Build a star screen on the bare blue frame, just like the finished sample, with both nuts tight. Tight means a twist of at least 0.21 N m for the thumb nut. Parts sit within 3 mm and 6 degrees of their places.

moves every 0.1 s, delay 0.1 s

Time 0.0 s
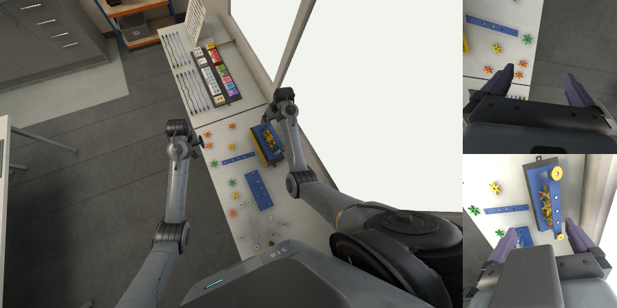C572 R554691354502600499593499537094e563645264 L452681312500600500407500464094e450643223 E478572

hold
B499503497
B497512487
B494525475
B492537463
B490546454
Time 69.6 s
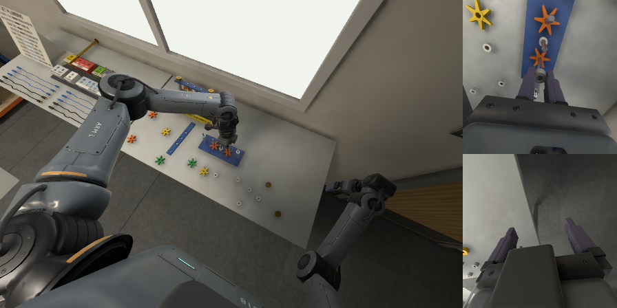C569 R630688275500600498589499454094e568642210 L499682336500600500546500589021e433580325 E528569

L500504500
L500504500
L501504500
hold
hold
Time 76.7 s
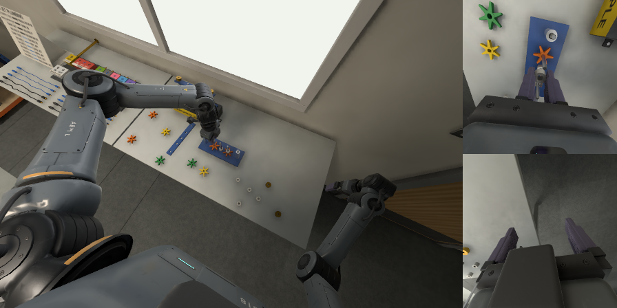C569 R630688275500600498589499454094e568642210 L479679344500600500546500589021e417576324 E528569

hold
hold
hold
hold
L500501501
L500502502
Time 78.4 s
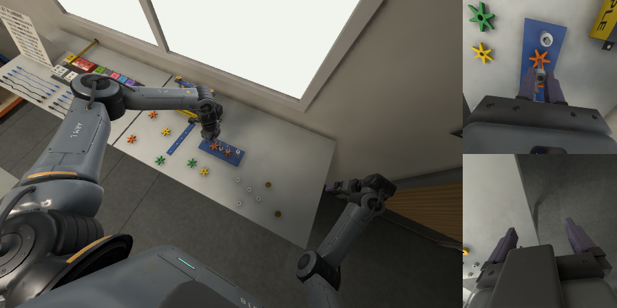C569 R630688275500600498589499454094e567642210 L479684346500600500546500589021e418579324 E528569

L501516500
L501524500
L500527501e509511499
L500527500
L500524500
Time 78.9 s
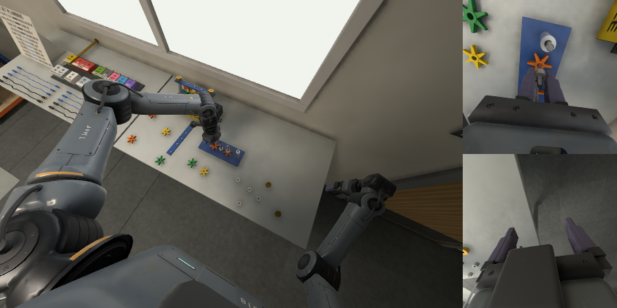C569 R630688275500600498589499454094e568642210 L479694346500600500546500589021e422584323 E528569

L500518500
L500510500500500500515
L500504500500500500513
hold
L500500500
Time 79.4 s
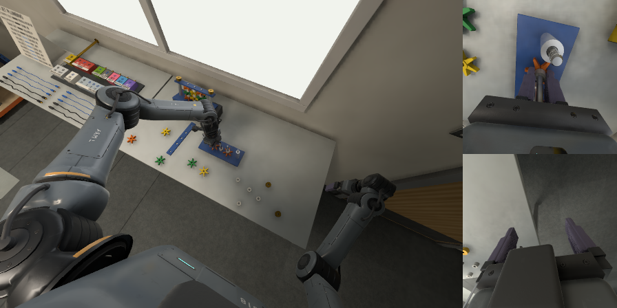C569 R630688275500600498589499454094e567642210 L479702346500600500546500589021e424588323 E528569

hold
hold
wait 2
L500493500
L500484500
L500471501
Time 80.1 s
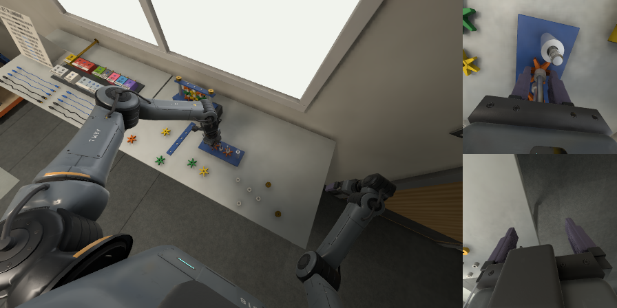C569 R630688275500600498589499454094e567642210 L479701346500600500546500589034e424587323 E528569

L499461501500500500540
L500454499500502500540
L499454495500504500540e487474502
L495466485500506500540
L490483474500508501538
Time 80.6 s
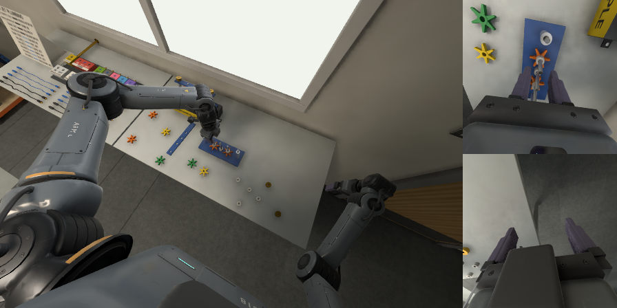C569 R630688275500600498589499454094e567642210 L479680345501600501549499587037e417576324 E528569

L486505465499511501500
L485521461499513500500
L484530460500513500500
L485533461500513500500
L485535463500513500500e494514495
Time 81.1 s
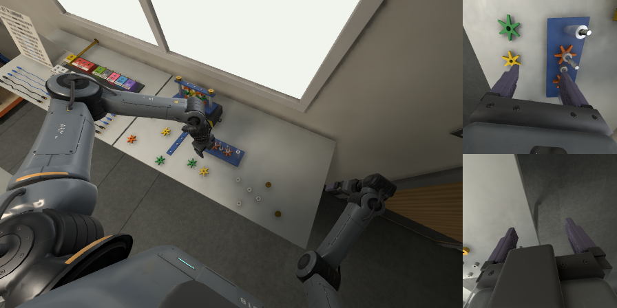C569 R630688275500600498589499454094e567642210 L471683327500600501566499575075e407577321 E528569

L486535466500513500500
L489533471499512500500
L493529478499509500500
L497519488500506499500
L499511495
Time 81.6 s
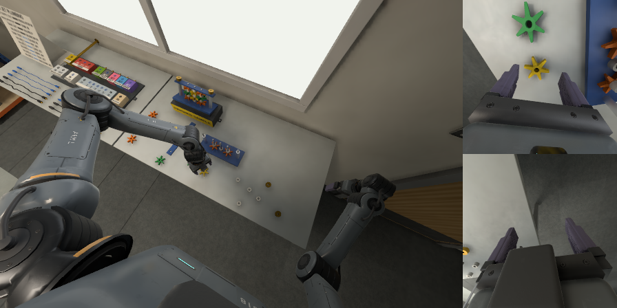C569 R630688275500600498589499454094e568642210 L465701310500600500581500559075e406587319 E528569

L499505499
L500502500500500500500
L500500500
hold
L500501500
L501506500500499500500
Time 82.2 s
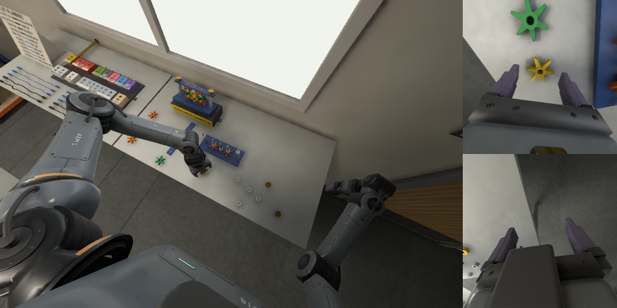C569 R630688275500600498589499454094e567642210 L464704308501600500583499556075e406588318 E528569

L502511500500498500487
L501513500
L500511500
L499507500
hold
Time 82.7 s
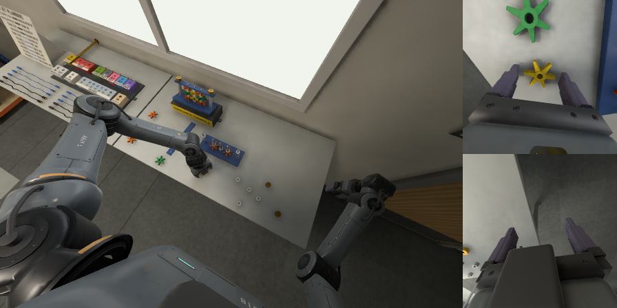C569 R630688275500600498589499454094e567642210 L465710308501600500581499558070e408591318 E528569

hold
L500500500500500500491
hold
hold
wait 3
L501492501
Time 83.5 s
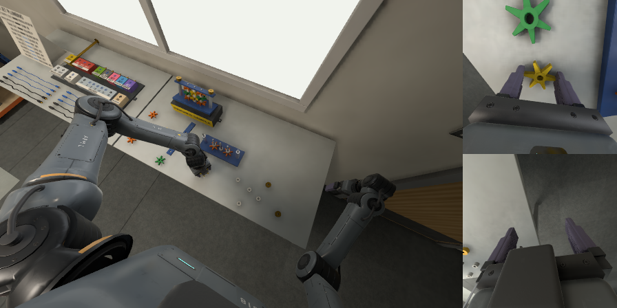C569 R630688275500600498589499454094e567642210 L465710308501600500581499558057e408592318 E528569

L502483502
L503471505500497500500e496483504
L506461509500493500500
L512457517500489501500
L517459525499487501500
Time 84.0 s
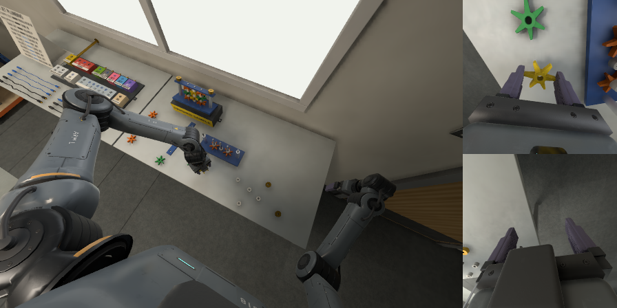C569 R630688275500600498589499454094e567642210 L466698311501600501578499562057e406585319 E528569

L524466531499486500500
L528473535500486500500
L530479538500486500500e529488510
L530485539500486500500e531490509
L526493535501488500500e529499506
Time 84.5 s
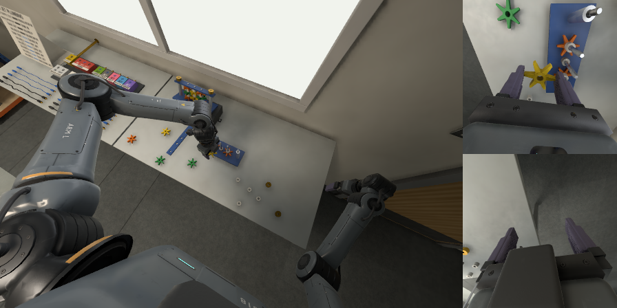C569 R630688275500600498589499454094e568642210 L480681328500600500560500580057e414577323 E528569

L521500528501491500500
L512506517500494500500
L505508507500497500500
L501506502
hold
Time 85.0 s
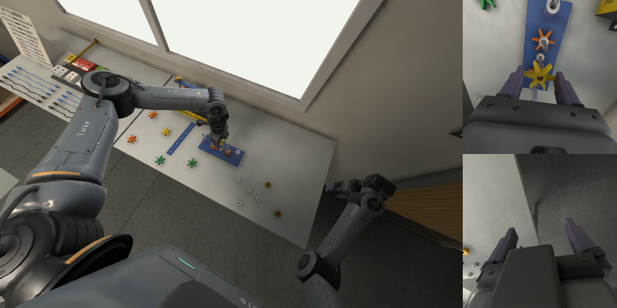C569 R630688275501600498589499454094e567642210 L489681340500600500547500589057e425578325 E528569

hold
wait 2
L499500500
L499501501
L499503501
L500505500
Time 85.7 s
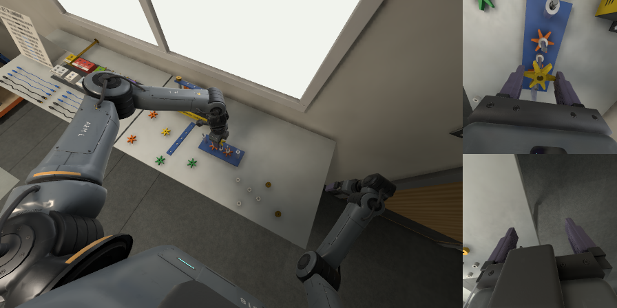C569 R630688275500600498589499454094e567642210 L489682341500600500547500588057e426578325 E528569

L500504500
L500504501
L500504501500499500500
L500503500
hold
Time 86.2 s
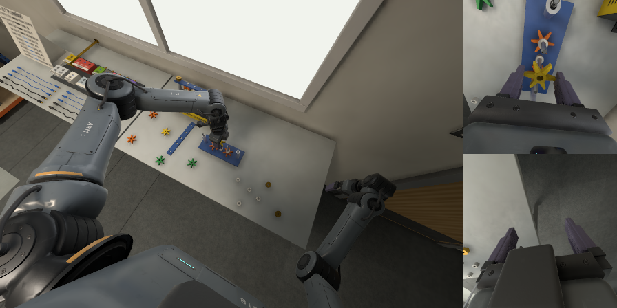C569 R630688275500600498589499454094e567642210 L489684341500600500546500589057e426580325 E528569

hold
L500508500
L500516500
L500524500
L500528500
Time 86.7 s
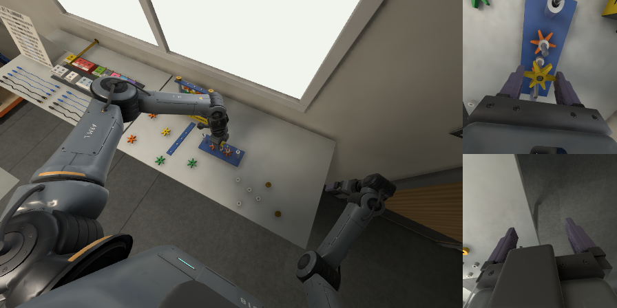C569 R630688275500600498589499454094e567642210 L489689341500600500546500589057e427582324 E528569

L500528500
L501524500
L500517500
L500510500500500500514
L500504501500500500513
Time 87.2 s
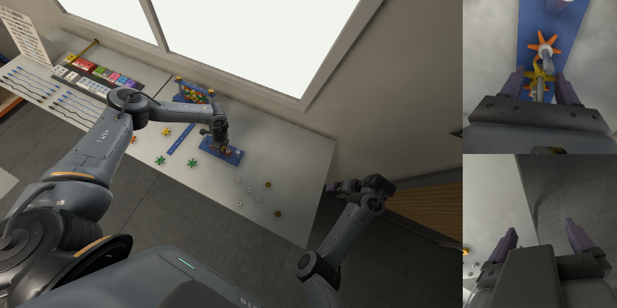C569 R630688275500600498589499454094e568642210 L489701341500600500546500589057e431589323 E528569

hold
L500500500
hold
hold
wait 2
L500493500
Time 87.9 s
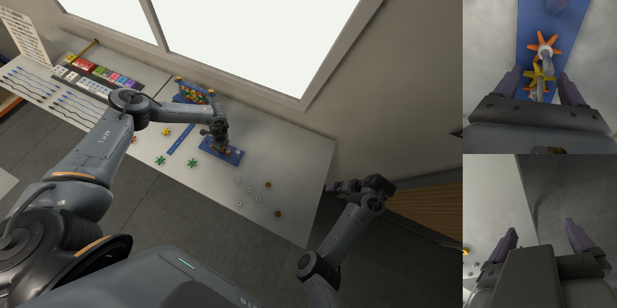C569 R630688275500600498589499454094e567642210 L489702341500600500546500589070e431590323 E528569

L500483499
L501469497e491479505
L503458494
L507453486
L513456476500500500469
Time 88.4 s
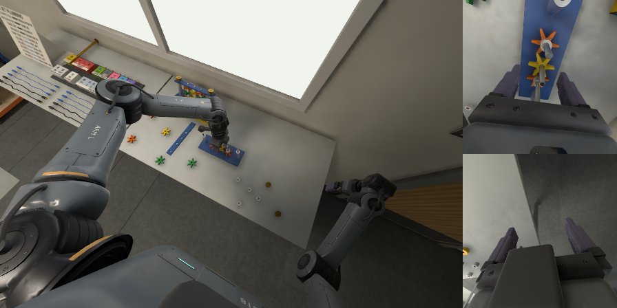C569 R630688275500600498589499454094e567642210 L489689339500600501546499589070e428582324 E528569

L519469465
L524483457
L526498452
L526509452e530510499
L524519454e533516496
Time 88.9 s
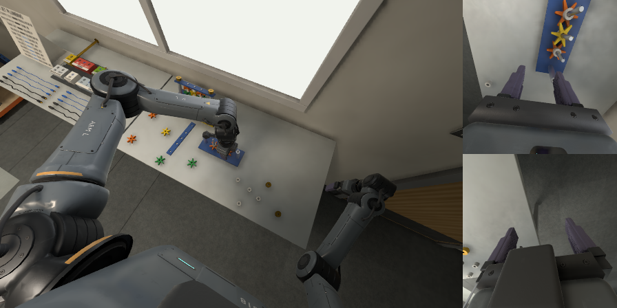C569 R630688275500600498589499454094e568642210 L500675320500600501546499589047e432579325 E528569

L522527458e532522493
L519536464e528526491
L515542472e523528489
L509542482e516526489
L504537490e509521490
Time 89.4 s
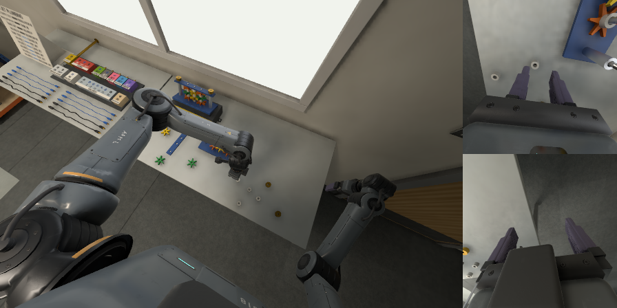C569 R630688275500600498589499454094e567642210 L511692299500600501546500589039e449591321 E528569

L501525496
L500514499
L500506500
hold
hold
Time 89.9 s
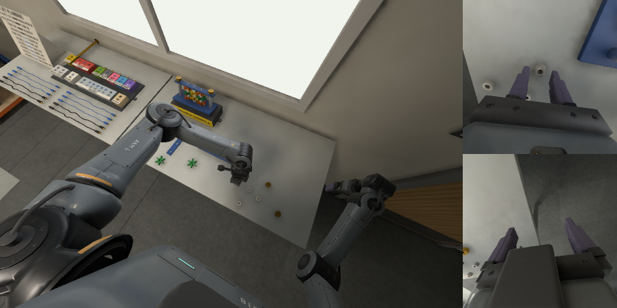C569 R630688275500600498589499454094e567642210 L512704296500600501546500589039e452598318 E528569

L500500501
L500501501
L500506501
L500512500500501500488
L500514500
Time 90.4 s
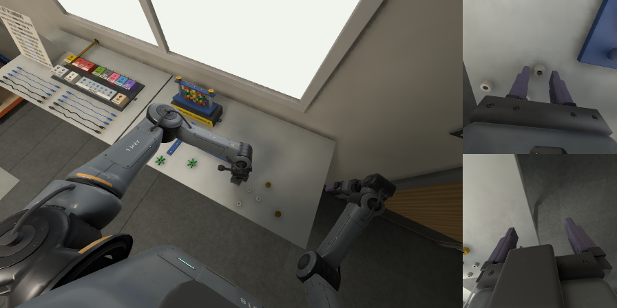C569 R630688275500600498589499454094e567642210 L512706296500600501546499589039e452599317 E528569

L500512500
L500507500
hold
hold
L499500500500500500490
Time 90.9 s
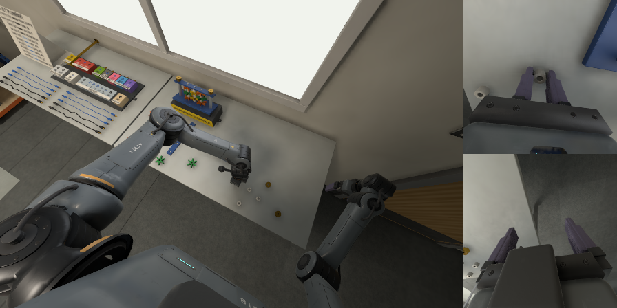C569 R630688275500600498589499454094e567642210 L512711296500600501547499588027e453601316 E528569

hold
L500500500
hold
L500500500500500500496
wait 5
L500493501
L499485502
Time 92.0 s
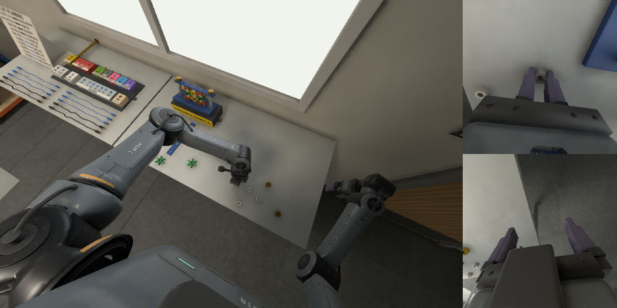C569 R630688275500600498589499454094e567642210 L512710296500600501547499588021e452601316 E528569

L497474507
L494467513
L488465522e482475513
L483466529e475473513
L479471535499500500500e472476510
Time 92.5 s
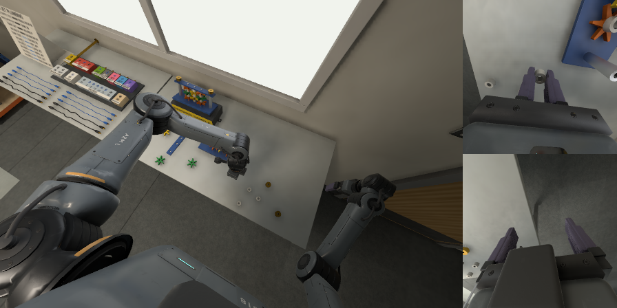C569 R630688275500600498589499454094e567642210 L508694304500600501547499588021e446592321 E528569

L478477538e470477508
L478480540
L478482542
L477484543
L478486543
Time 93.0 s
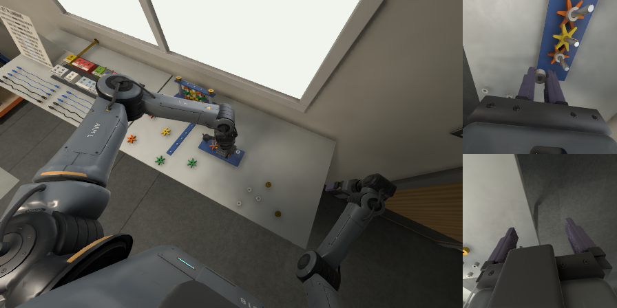C569 R630688275500600498589499454094e567642210 L496682326501600500547500588021e431581325 E528569

L481493537
L485501528
L491506515
L496507505501499500500
hold
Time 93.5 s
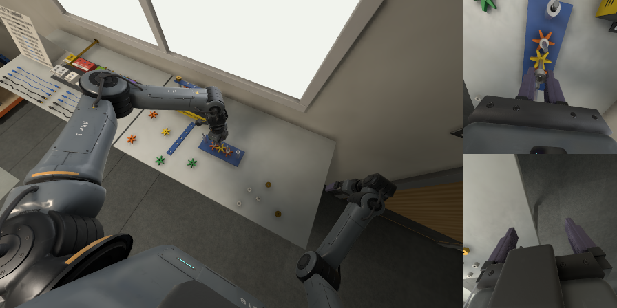C569 R630688275500600498589499454094e568642210 L488681341501600500547500588021e424578325 E528569

L500501500
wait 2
L501500500
L502501501
L503502501
L502503501
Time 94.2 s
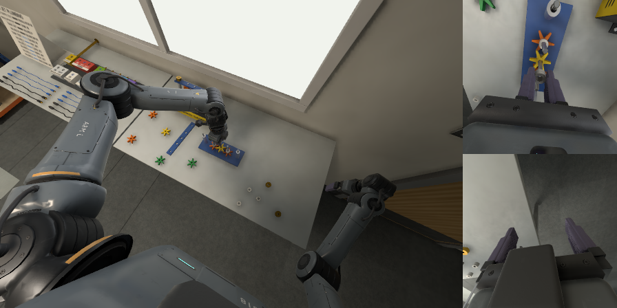C569 R630688275500600498589499454094e568642210 L488682341501600501546499589021e425579325 E528569

L501504500
L501504500
L501504500
L500504500
L501504501
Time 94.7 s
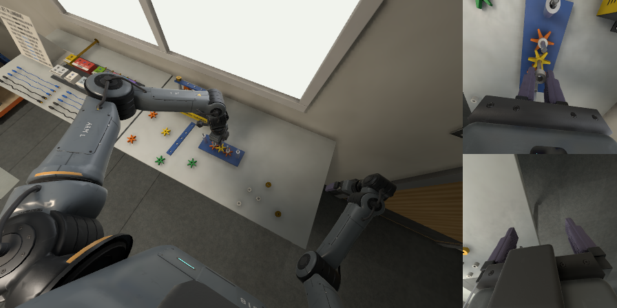C569 R630688275500600498589499454094e568642210 L489683341500600500546499589021e426579325 E528569

L501503501
hold
hold
L501509501
L501518501
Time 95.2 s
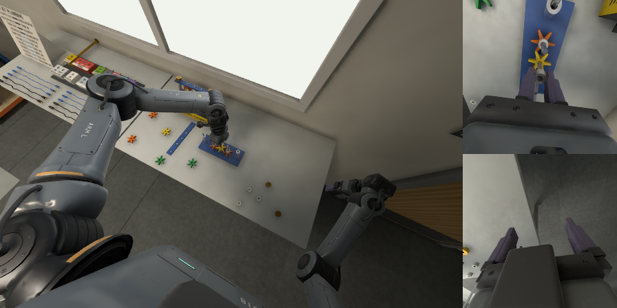C569 R630688275500600498589499454094e568642210 L489684341500600500546500589021e426580325 E528569

L502525500
L503527500500500500500e511512498
L502522500500500500505
L502513500500500500515
L501506501500500500513
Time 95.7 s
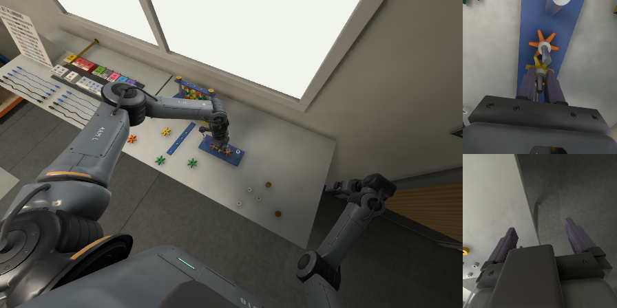C569 R630688275500600498589499454094e568642210 L489696341500600500546500589021e430586324 E528569

L501502501
hold
hold
hold
hold
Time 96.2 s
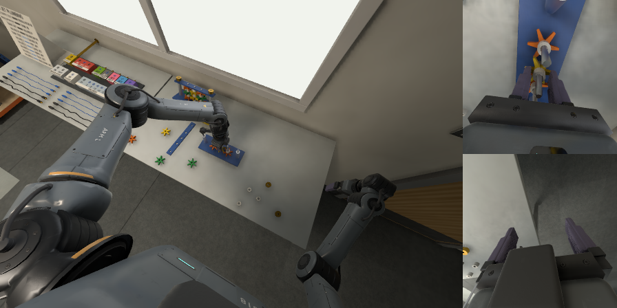C569 R630688275500600498589499454094e568642210 L490698341500600500546500589034e431587323 E528569

hold
hold
L500493500
L499485500500500500540
L500473501500500500540
L499463500500500500540
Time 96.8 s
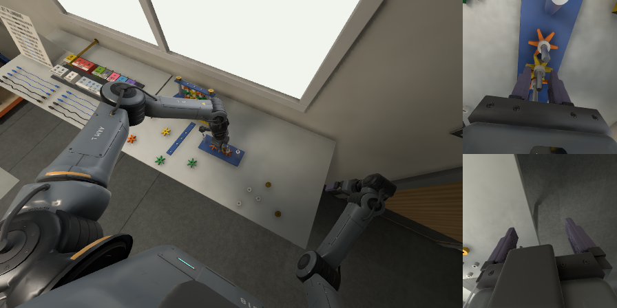C569 R630688275500600498589499454094e567642210 L489694341500600500546500589034e430585324 E528569

L494460497500498500540
L485466493500496500526e476481500
L472482486499494500500e469486497
L461498481499493500500
L457510478500492500500
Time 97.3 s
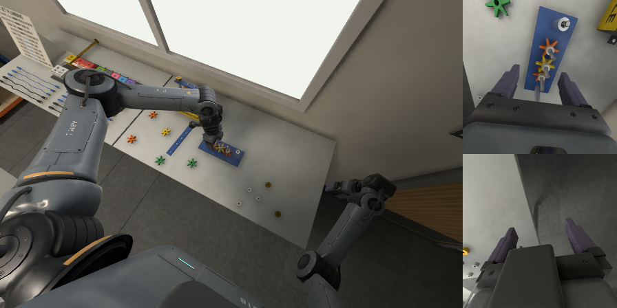C569 R630688275500600498589499454094e567642210 L480678337501600500540500592074e418576324 E528569

L456517478500491500500
L458522479499491500500
L460524480499491500500
L462527481500491500500
L465531483500492500500
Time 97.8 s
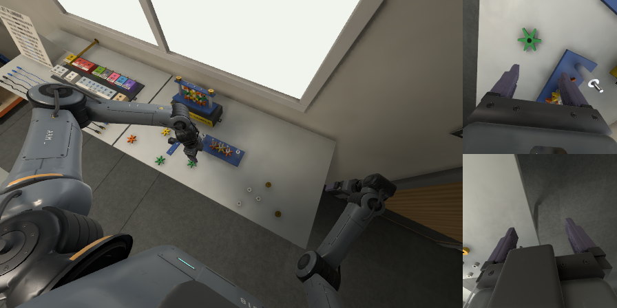C569 R630688275500600498589499454094e567642210 L457688326501600500523500597075e397579316 E528569

L474532488500493500500
L484529494500494500500
L493521498500496500500e503506500
L498513499500498500500
L500506500
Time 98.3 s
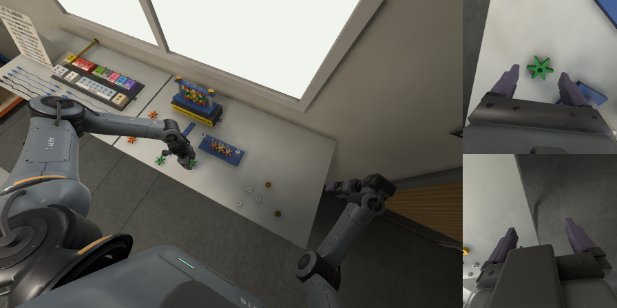C569 R630688275500600498589499454094e568642210 L447703321501600500513500599075e391584312 E528569

hold
hold
hold
L500506501
L501513501500501500488
L501514501
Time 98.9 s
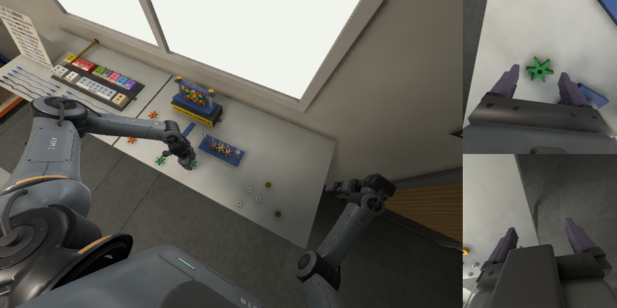C569 R630688275500600498589499454094e567642210 L447705321501600500512500599075e392586312 E528569

L501512501
L500507500
hold
hold
L500500500501500500490
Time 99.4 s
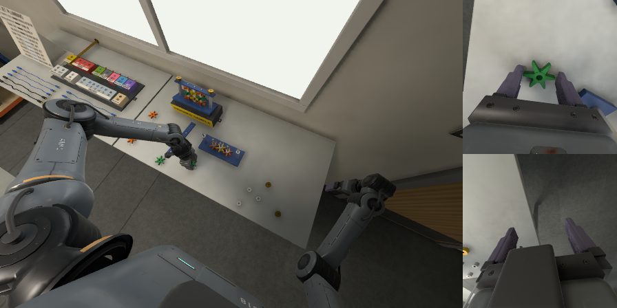C569 R630688275500600498589499454094e567642210 L447710321500600500513500599063e394588313 E528569

hold
L500500500
hold
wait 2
L500492500
L502483500
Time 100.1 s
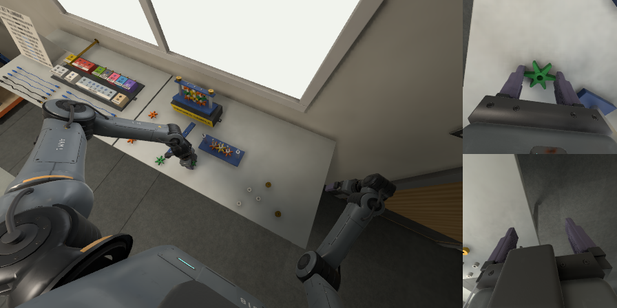C569 R630688275500600498589499454094e567642210 L447710321500600501513499599057e394588313 E528569

L506472502499502500500
L512463504499504500500
L522459507500506501500
L532461510500507501500e519486514
L541467512500508500500e530488518
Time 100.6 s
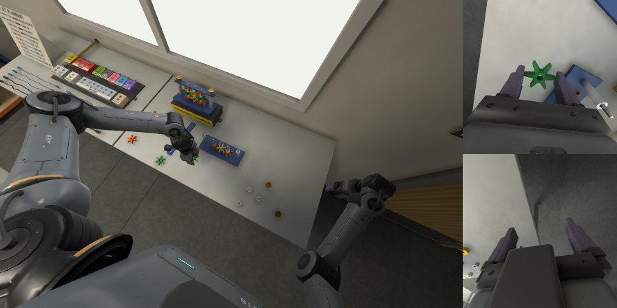C569 R630688275500600498589499454094e568642210 L455692323500600501520499598057e392582314 E528569

L546474513500509500500
L548481514499509500500
L549485514500508500500
L549488514500508500500
L549492514500509500500
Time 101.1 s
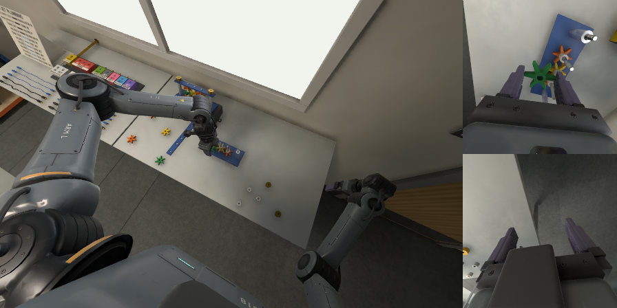C569 R630688275501600498589499454094e568642210 L480679331500600500536500593057e412578323 E528569

L544498513500508500500
L535504510501506500500
L521507506501503500500
L508507502500502500500e511501500
L501505501e503499500
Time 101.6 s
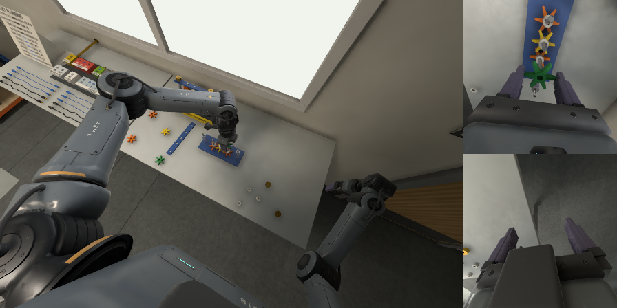C569 R630688275501600498589499454094e567642210 L499680336500600500546500589057e433579325 E528569

hold
hold
hold
L501500499
hold
L500502499
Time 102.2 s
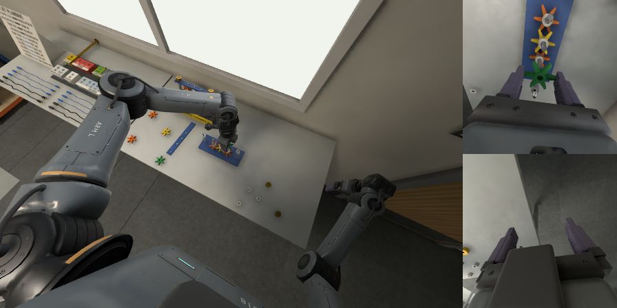C569 R630688275500600498589499454094e567642210 L499681336500600500546500589057e434579325 E528569

L500504499
L500505499
L500504500
L500504500
L499504500
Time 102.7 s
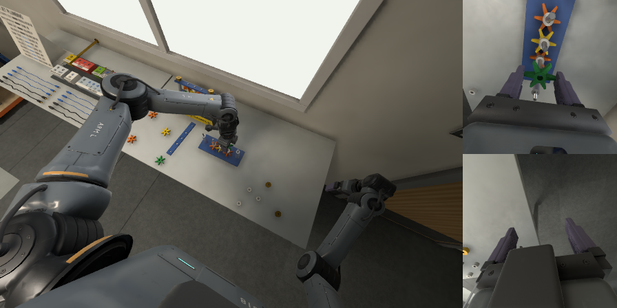C569 R630688275500600498589499454094e567642210 L499683336500600500546500589057e434580325 E528569

L500504499
hold
hold
hold
L500509499
L500519499
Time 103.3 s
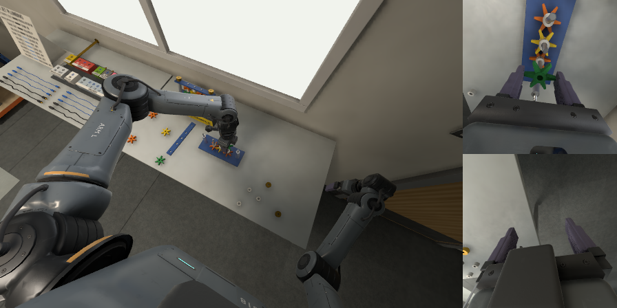C569 R630688275500600498589499454094e568642210 L499684336500600500546500589057e435581325 E528569

L500526499
L500528499
L500522499
L500514499501500500515
L500507499500500500513
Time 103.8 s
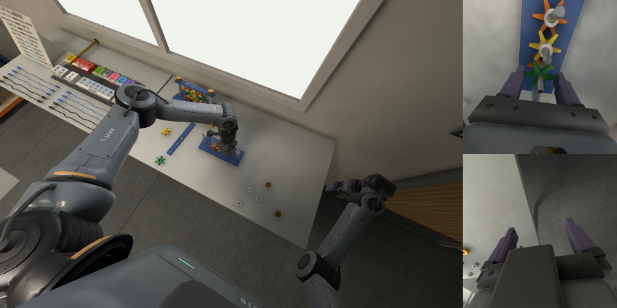C569 R630688275500600498589499454094e568642210 L499696335500600500546500589057e438588323 E528569

hold
hold
hold
hold
hold
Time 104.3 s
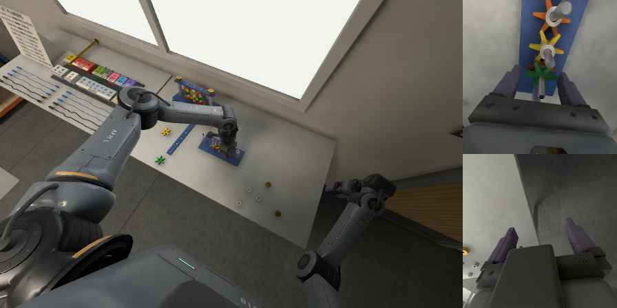C569 R630688275500600498589499454094e568642210 L499698335500600500546500589070e438589323 E528569

hold
L499493500501500499505
L498484500
L494473500500498500500e489482505
L489465499499496500500
L478464498499490500500
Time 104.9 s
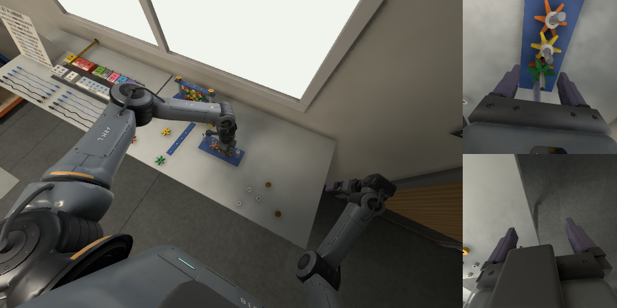C569 R630688275500600498589499454094e567642210 L498691335501600501545499589070e434584324 E528569

L467469497500485501500
L460479495500483501500
L457489495499482500500
L454498496499482500500
L452504496500482500500
